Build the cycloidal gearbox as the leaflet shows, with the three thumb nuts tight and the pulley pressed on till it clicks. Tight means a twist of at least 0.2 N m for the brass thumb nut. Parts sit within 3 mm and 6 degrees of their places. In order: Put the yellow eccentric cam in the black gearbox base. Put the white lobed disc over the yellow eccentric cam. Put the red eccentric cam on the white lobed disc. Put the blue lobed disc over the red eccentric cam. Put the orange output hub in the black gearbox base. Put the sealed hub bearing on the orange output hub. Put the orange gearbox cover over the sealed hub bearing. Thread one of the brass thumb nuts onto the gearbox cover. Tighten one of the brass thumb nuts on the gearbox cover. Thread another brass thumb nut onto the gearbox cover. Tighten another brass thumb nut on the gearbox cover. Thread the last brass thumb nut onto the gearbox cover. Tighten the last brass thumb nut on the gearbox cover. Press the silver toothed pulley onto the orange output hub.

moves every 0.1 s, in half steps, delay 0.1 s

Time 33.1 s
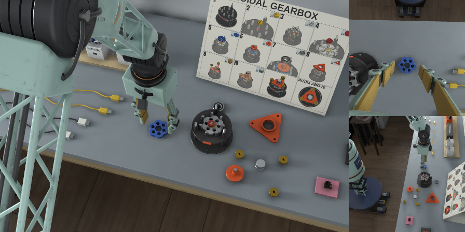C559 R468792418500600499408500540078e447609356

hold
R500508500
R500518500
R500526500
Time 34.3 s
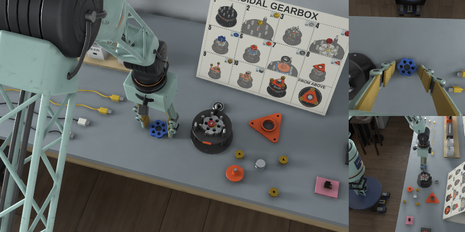C559 R468797418500600501408500540069e448612358

R500500500
hold
hold
R500492500
R500480500
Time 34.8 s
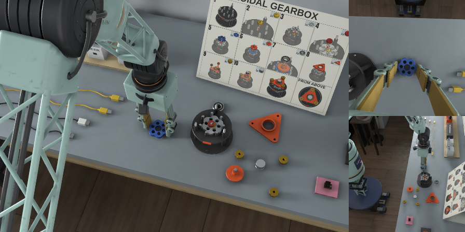C559 R468797418500600500408500540061e448612358

R502456498500498500500
R508432499500496500500
R521414497498494500500
R537408495498494502500
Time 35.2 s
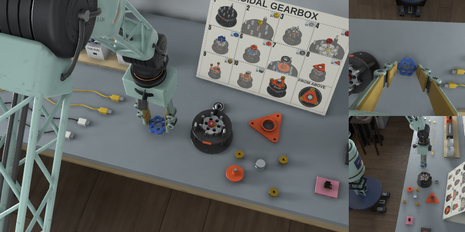C559 R469789418500600501408500538061e447607353

R558416491498494502500
R578430488
R593454486498494500500
R605474485498494500500
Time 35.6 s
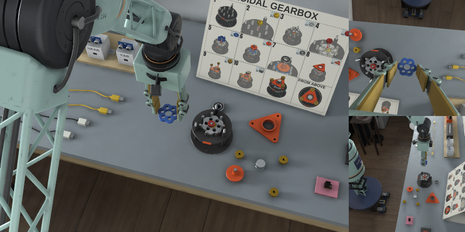C559 R479771416500600501406499535061e450598343

R607492484498494498500
R601504485500496498500
R578520488501496496500
R549536492501496496500
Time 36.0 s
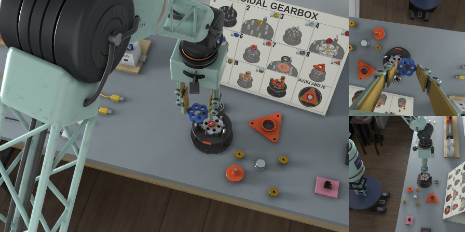C559 R501768412498600500405498530061e462600339

R523542497
R508536499
R502522500
R500510500
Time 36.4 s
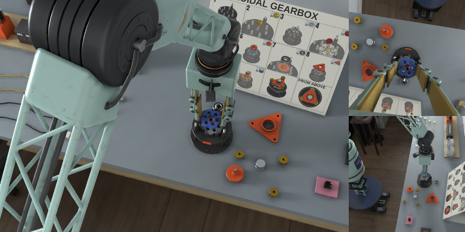C559 R508775411499600500404499529061e467605342

hold
hold
hold
R500504500
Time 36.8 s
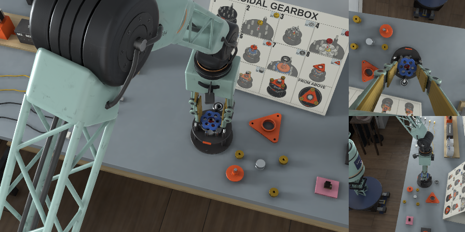C559 R508776411500600500404500529061e467605342

R498508500
R498512500
R500514500
hold
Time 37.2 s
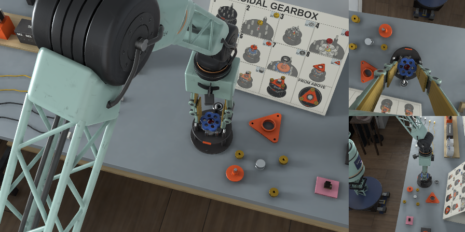C559 R507778411500600500404500529061e467606343

hold
hold
hold
R500500500500500500510
R500500500500500500506
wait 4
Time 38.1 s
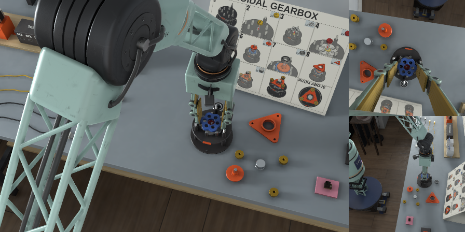C559 R507779411500600500404500529061e468606343

hold
hold
hold
hold
R500488500
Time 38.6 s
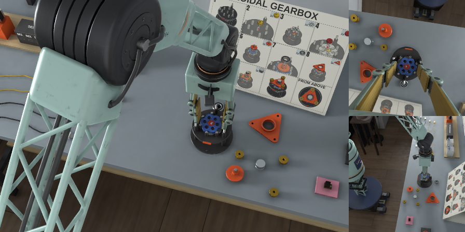C559 R507779411500600500404500529068e468606343

R500474500
R500458498
R503454492500500500464
R512464473
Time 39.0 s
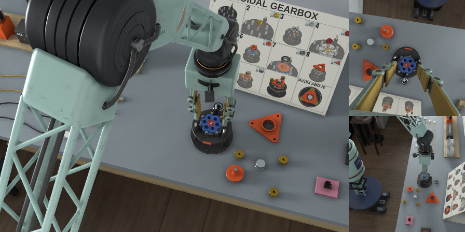C559 R508773411500600501404500529068e466604341

R522484452
R533508430
R539522414
R542532407
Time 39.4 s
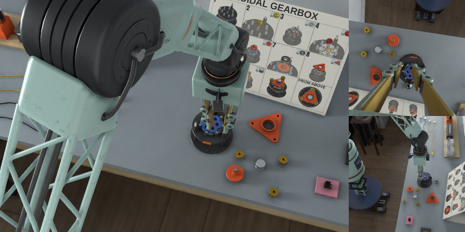C559 R513771400500600501404500529032e468599334

R542534409
R537538416
R531542429
R520540458
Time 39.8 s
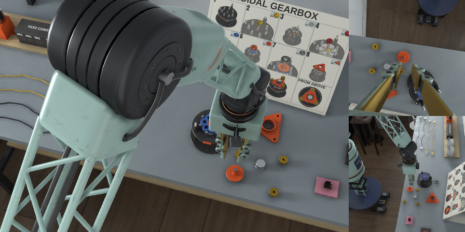C559 R521779381499600502404499529032e477598327

R508530483
R501516496
hold
R500500500
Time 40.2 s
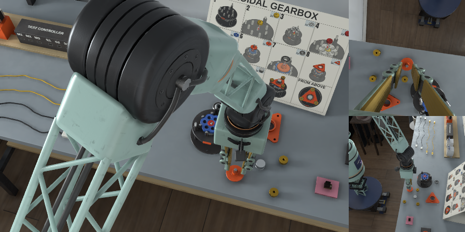C559 R523784377499600501404499529032e481601327

hold
R500502500
R500510500
R500520500
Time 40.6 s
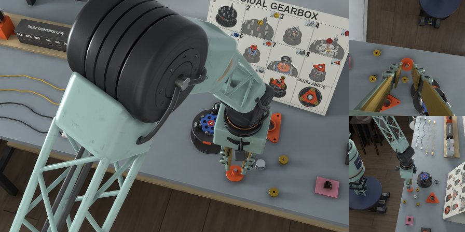C559 R523784377500600501404500529032e481601327

R500530500
R498532500
R498530500
R500524500
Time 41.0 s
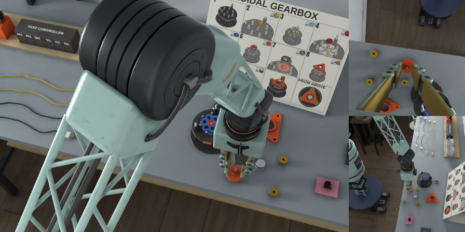C559 R523790377500600500404500529032e483604330

hold
R500504500
hold
hold
